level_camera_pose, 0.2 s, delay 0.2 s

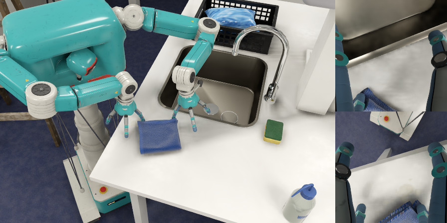R -177 1002 839, -10 99 0, 99 10 14, 126, tips 0 -73 123, 72 0 123, 0 73 123, -72 0 123. L 95 995 869, 18 98 -4, 98 -17 13, 126, tips 0 73 123, 90 0 114, 0 -75 122, -95 0 109. Camera 1923, 0 75 67, 100 0 0
R456751460490599500599510514126t500500500i500500500m500500500r500500500 L524749467518598496598483513126t500500500i500500500m500500500r500500500

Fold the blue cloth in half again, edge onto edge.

R456751460489599500598511514126m500497501 L525749467518598497598482513126i504500497m500506502r498500498
